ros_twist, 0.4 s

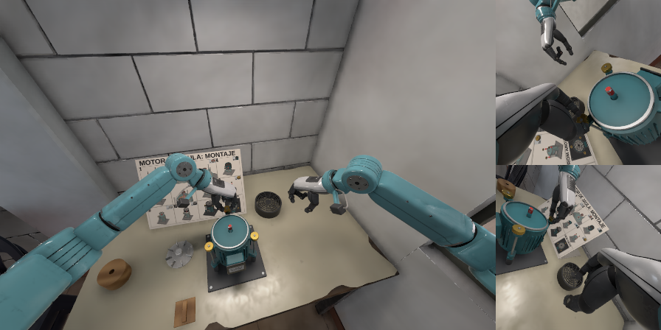R 469 -189 987, 0 1 -100, 75 66 0, 23, tips 15 20 124, 15 73 126, 6 43 74. L 486 57 955, 0 0 -100, -19 98 0, 4, tips 15 -35 124, 15 -62 125, 7 -44 64. Base. Camera 135 -3 1432, 77 -3 -63, -4 -100 0

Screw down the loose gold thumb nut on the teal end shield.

right_twist: {linear: {x: 0.000, y: 0.000, z: 0.000}, angular: {x: 0.00, y: 0.00, z: 0.00}}
right_gripper: {position: 0.023}
right_thumb: {thumb_x: 0.000, thumb_y: 0.000, thumb_z: 0.000}
right_index: {index_x: 0.000, index_y: 0.000, index_z: 0.000}
right_middle: {middle_x: 0.000, middle_y: 0.000, middle_z: 0.000}
left_twist: {linear: {x: 0.000, y: 0.000, z: 0.000}, angular: {x: 0.00, y: 0.00, z: 0.00}}
left_gripper: {position: 0.003}
left_thumb: {thumb_x: -0.003, thumb_y: 0.025, thumb_z: 0.004}
left_index: {index_x: -0.002, index_y: -0.027, index_z: 0.005}
left_middle: {middle_x: 0.000, middle_y: 0.000, middle_z: 0.002}
cmd_vel: {linear: {x: 0.000, y: 0.000}, angular: {z: 0.000}}
